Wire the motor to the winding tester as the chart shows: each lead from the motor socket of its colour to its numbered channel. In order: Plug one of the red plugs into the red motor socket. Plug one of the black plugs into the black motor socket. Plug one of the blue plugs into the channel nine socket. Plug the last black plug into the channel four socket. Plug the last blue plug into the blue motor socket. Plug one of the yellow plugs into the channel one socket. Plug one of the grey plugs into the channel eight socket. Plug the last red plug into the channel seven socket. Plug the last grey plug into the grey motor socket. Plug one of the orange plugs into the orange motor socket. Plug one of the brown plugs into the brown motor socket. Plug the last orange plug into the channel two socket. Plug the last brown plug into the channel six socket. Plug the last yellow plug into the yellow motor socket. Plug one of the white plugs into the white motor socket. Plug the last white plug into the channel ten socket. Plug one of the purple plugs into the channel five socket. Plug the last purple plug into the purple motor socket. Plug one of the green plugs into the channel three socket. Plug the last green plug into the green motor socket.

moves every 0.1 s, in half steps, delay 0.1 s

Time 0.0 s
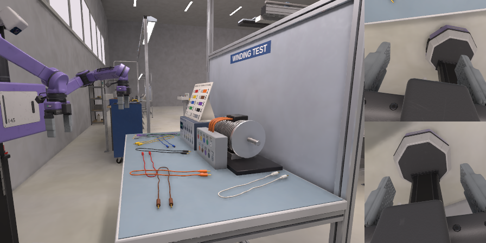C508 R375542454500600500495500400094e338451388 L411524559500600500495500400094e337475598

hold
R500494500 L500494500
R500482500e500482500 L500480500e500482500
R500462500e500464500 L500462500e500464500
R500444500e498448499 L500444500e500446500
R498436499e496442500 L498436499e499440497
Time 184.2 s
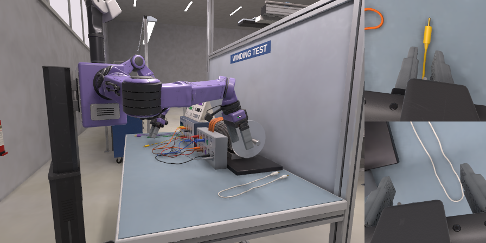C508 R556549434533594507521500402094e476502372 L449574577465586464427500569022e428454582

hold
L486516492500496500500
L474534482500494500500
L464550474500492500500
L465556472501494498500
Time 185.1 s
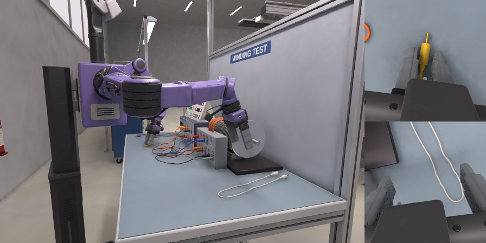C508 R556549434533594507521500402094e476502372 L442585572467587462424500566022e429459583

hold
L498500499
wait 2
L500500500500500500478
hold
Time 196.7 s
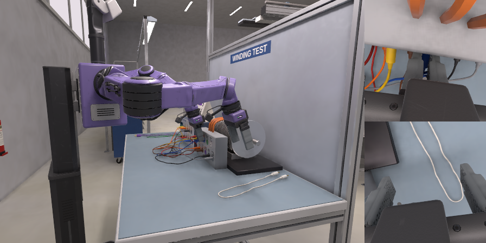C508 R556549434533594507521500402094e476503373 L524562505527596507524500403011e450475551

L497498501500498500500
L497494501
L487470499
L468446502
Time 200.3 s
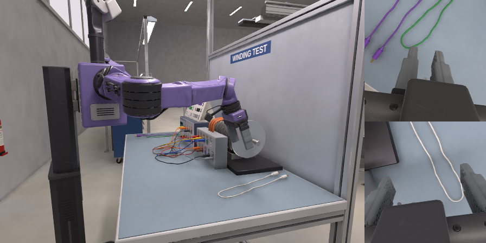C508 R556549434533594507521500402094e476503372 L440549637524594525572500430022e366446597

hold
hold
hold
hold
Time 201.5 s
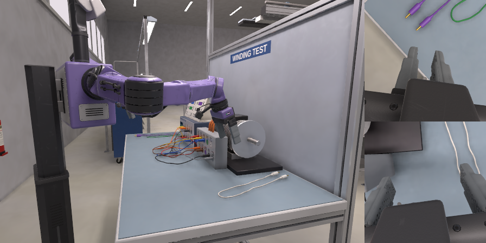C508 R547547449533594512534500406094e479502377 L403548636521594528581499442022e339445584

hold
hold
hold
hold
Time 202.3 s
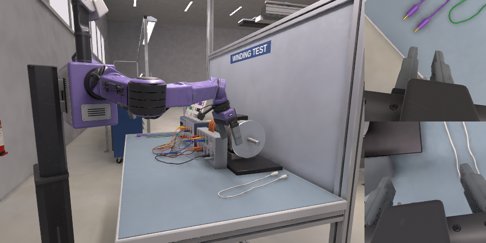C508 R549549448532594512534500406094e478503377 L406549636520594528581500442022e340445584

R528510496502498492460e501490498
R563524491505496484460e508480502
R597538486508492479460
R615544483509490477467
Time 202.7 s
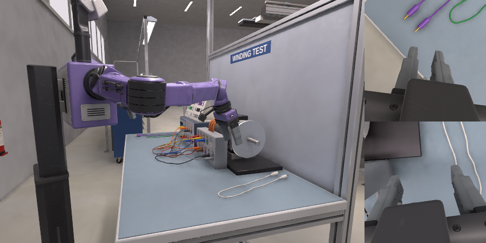C508 R553550448535593513535500406055e479501377 L406549636520594528581500442022e340445584

R623548481507490481500
R627548478505490484500
R628548477504490489500
R627548478502490492500
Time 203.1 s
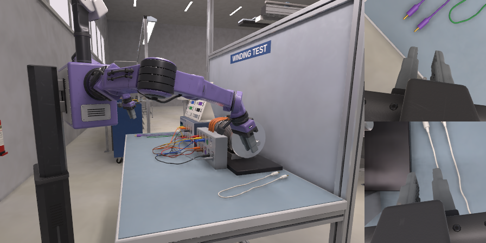C508 R572558445543588519540500408022e486489383 L406549636520594528581500442022e340445584

R618552487501492494500
R603554496500492496500
R575554503
R549546508
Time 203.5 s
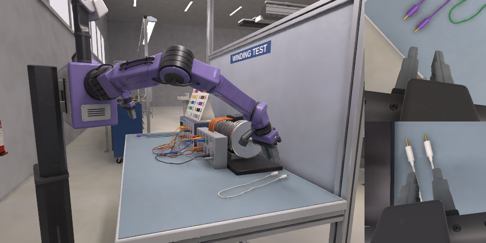C508 R591567442544587522544500410022e498483400 L406549636520594528581500442022e340445584

R525530506
R511514504
hold
hold
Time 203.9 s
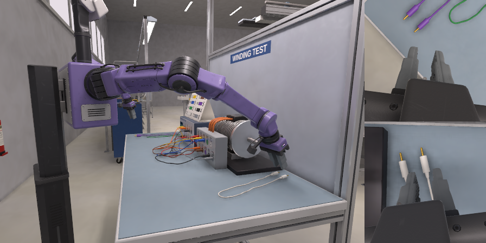C508 R598573443544587522546500411022e502488407 L406549636520594528581500442022e340445584

R500500500
hold
R503510502500498500500
R509528505500494500500
R515544509500490500500
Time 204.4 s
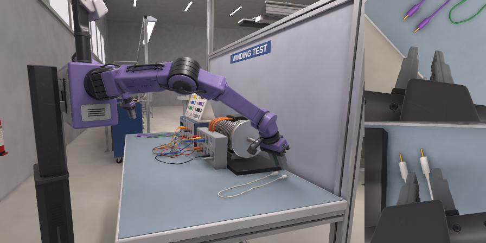C508 R598574444545587523546500411022e502488408 L406549636520594528581500442022e340445584

R519556511500490500500
R521552512
R517544510
R512528507501498498500
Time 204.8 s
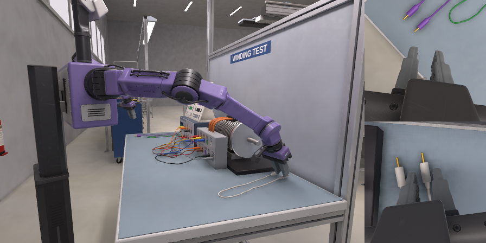C508 R601583446543587525550500414022e504496414 L406549636520594528581500442022e340445584

hold
hold
hold
hold
R499500502500500500478
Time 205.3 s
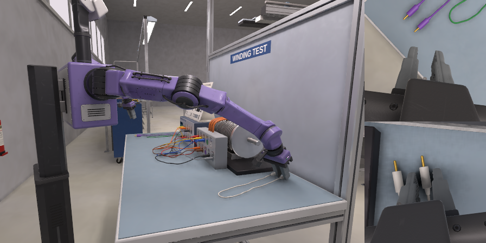C508 R602585446543586526551500414022e504500418 L406549636520594528581500442022e340445584

hold
R500500500
hold
R496484495
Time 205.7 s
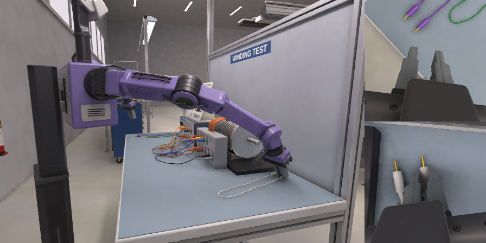C508 R602585446543586526551500414011e504500418 L406549636520594528581500442022e340445584

R485458486500502500500
R471430471
R451416454500504500500
R425420446499506502500e443434377
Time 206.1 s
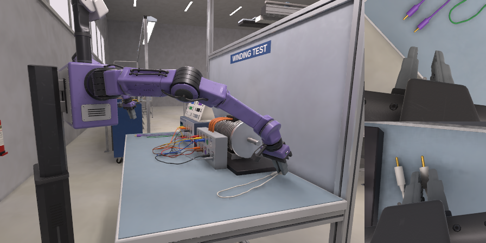C508 R600578444544586525550499413011e504494412 L406549636520594528581500442022e340445584

R400440445501506503500e422464362
R382460452501506503500
R372478465501506503500
R370486476502506501500e369634380
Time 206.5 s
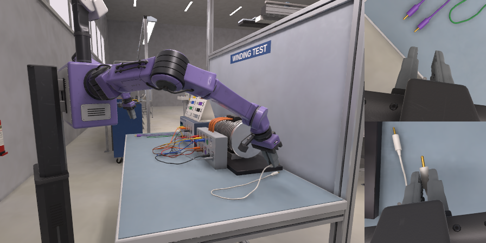C508 R584568434545586523547500412011e492486390 L406549636520594528581500441022e340445584

R371488478502506501500e364652411
R378486471500508500500e367630439
R385484466498508499500e378596459
R402488469e397566473
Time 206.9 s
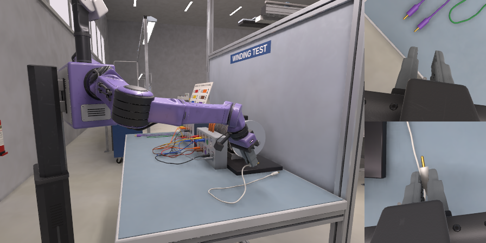C508 R562566430545586523544501410011e470508373 L406549636520594528581500442022e340445584

R422490474497506501500
R449494481
hold
hold
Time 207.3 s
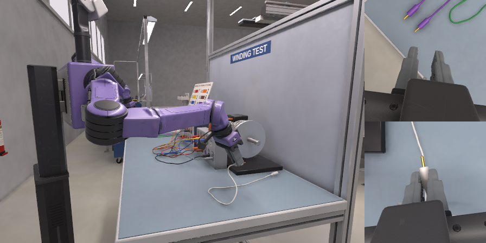C508 R550564426546586521541500409011e456517369 L406549636520594528581500442022e340445584

hold
R498502499
hold
R500500500
R503500502 B498500500
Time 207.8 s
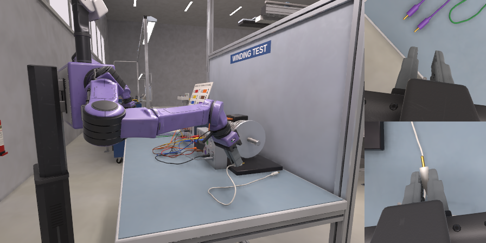C508 R549564426546587521541500409011e454518368 L406549636520594528581500442022e340445584

R509500505 B496500500
R513500510 B492500501
R517498515 L496498500 B490500502
R521498520 B487500502
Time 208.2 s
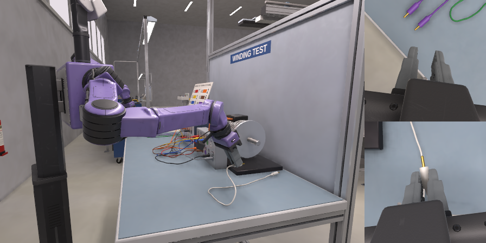C508 R549564425545587520541500409011e454517368 L405549635520594528581500441022e339445583

R526498523 L494500499 B486500503
R529498522 B485500503
R529500522 L497500501 B486500503
R526500518 B487500502
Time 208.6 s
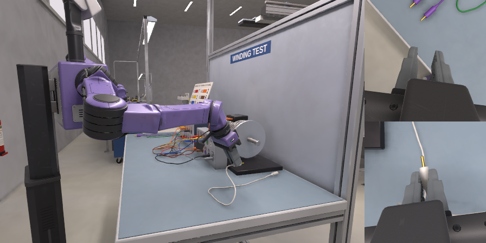C508 R549564426545587520541500409011e456514366 L399549631520594528581500442022e334445579

R522500513 L502500501 B489500501
R518498509 B491500501
R513500505 L504500500 B494500500
R506500501 L504500500
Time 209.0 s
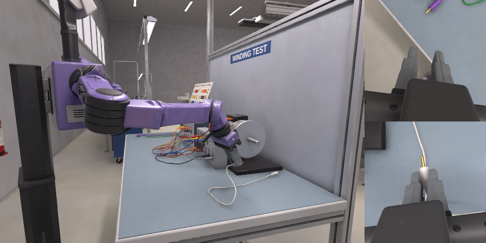C508 R549564427545587521542500409011e458510364 L394549629520594528582500442022e329445576

L504500500
R501500498500502500500e496512502 L504502500
R500500496e496512502 L504500500
Re496506500
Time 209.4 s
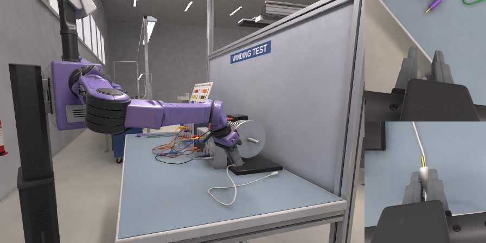C508 R550564427545587521541500409011e458510364 L395549629520594528582500442022e329445576

hold
R499500502 L498500499
R500500504 L497500501
hold
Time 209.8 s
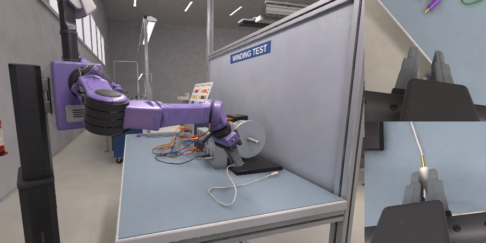C508 R550564426546587520541500409011e457511364 L395549629520594528581500442022e330445576

hold
hold
R483498525500502500500
R465496554500504500500
R444494585500508500500
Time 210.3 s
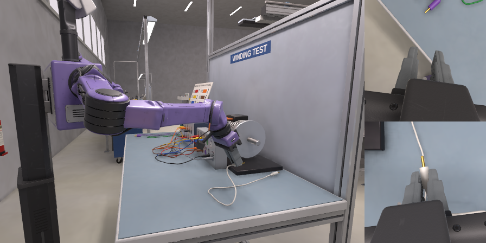C508 R549564427546587520540500409011e458510364 L395549629520594528581500442022e329445576

R434492603500510500500
R427492610500510500500
R425494613500510500500
R425494613502510501500
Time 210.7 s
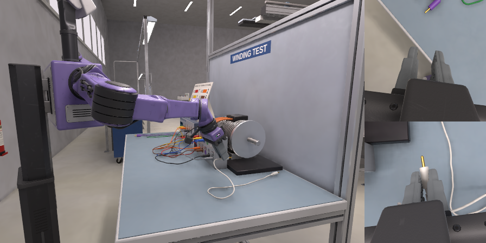C508 R539563442547587517536499407011e463505366 L395549629520594528581500442022e329445576

R427492615502510501500
R425492613502510501500
R428492613500510500500
R440494608501508503500
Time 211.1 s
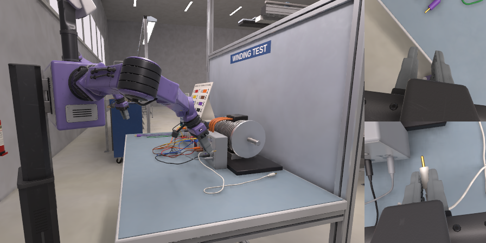C508 R527562461548586515530500405011e477490376 L395549629520594528581500442022e329445576

R461496600501508503500
R491498576
R517498550
R522498522
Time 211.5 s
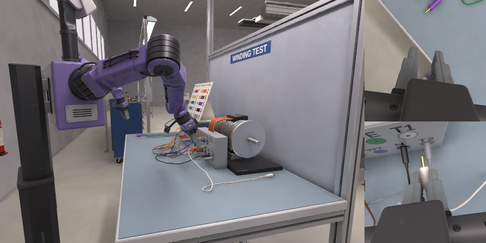C508 R519561478548587512525499403011e488475396 L395549629520594528581500442022e329445576

hold
R506498501501500498500
hold
hold
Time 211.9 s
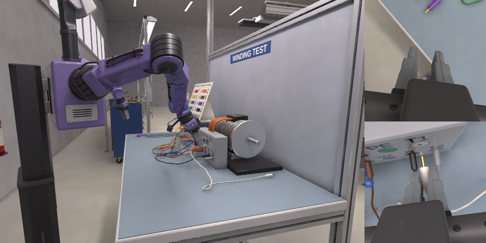C508 R522561481548587513525500403011e489474400 L395549629520594528581500442022e329445576

R500500500
hold
hold
hold
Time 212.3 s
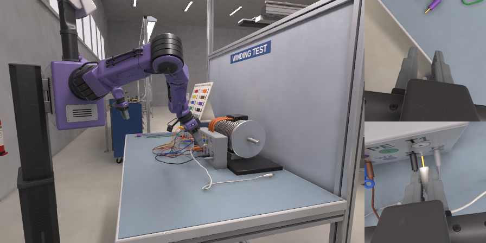C508 R522561481548587512525500403011e490473400 L395549629520594528581500442022e329445576

R509498501
R517498503
R523500504
R523500504
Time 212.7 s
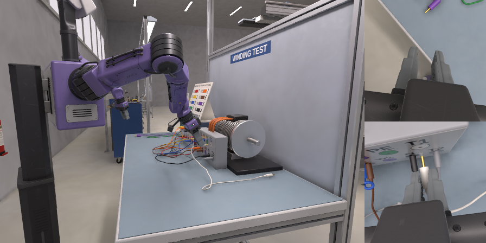C508 R523561481548587512525500403011e490473400 L395549629520594528581500442022e329445576

R522500506
R525500506
R526500507
R529500506
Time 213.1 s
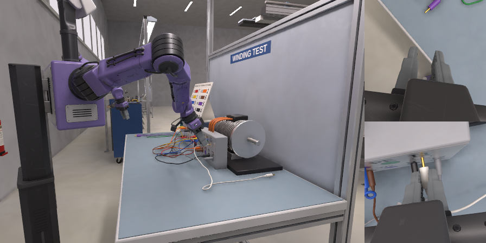C508 R526561482548587512525500403011e490473402 L395549629520594528581500442022e329445576

R531500507
R529500506
hold
R521502503
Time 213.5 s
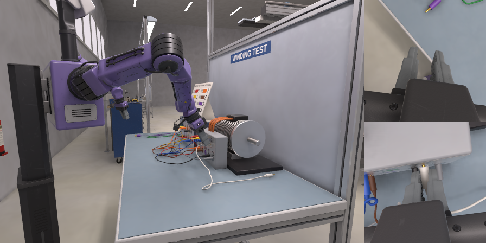C508 R529560483547587512525500403011e490473403 L394549629520594528581500442022e329445576

hold
hold
hold
R507500500
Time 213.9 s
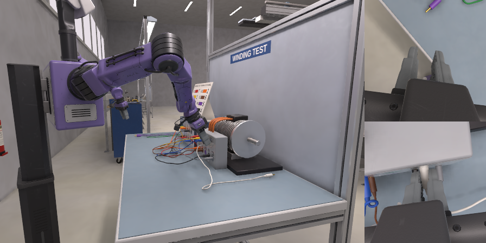C508 R529561483547588512525500403011e491473404 L394549629520594528581500442022e329445576

R497502498
R494500499
R494500499
R494500499
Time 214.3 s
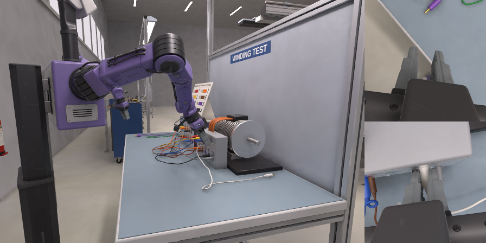C508 R529561483549587512525500403011e490473403 L395549629520594528581500442022e329445576

hold
hold
hold
R494500499499500502511
hold
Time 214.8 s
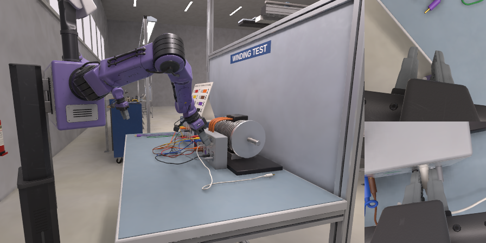C508 R529561483549586513525500403011e490473403 L395549629520594528581500442022e329445576

hold
hold
R494488499 L501500503
R483466494 L502500508
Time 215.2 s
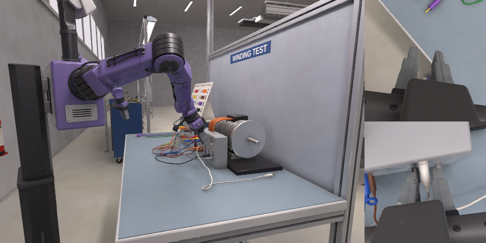C508 R528561482548587512525500403022e490473403 L395549629520594528581500442022e329445576

R458446489e482490464 L501498510
R433438483e478494452
R416442480 L498498503
R413452478
